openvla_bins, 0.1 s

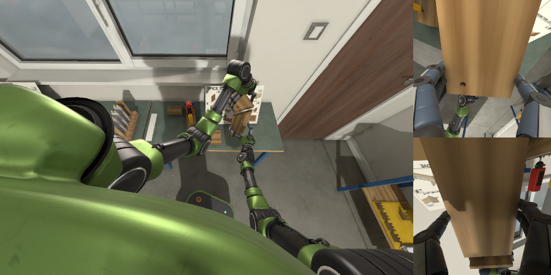R 218 -77 917, -33 -83 45, -94 29 -15, 113, tips 0 -64 146, 12 66 147, -12 66 147. L 197 -192 779, -1 48 88, 94 -29 16, 113, tips 0 64 146, 12 -66 147, -12 -66 147. Base. Camera 955, 0 -47 -88

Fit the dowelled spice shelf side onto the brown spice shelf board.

128 131 135 128 128 128 199 128 128 128 128 128 128 128 128 128 129 132 134 128 128 128 199 128 128 128 128 128 128 128 128 128 128 128 128
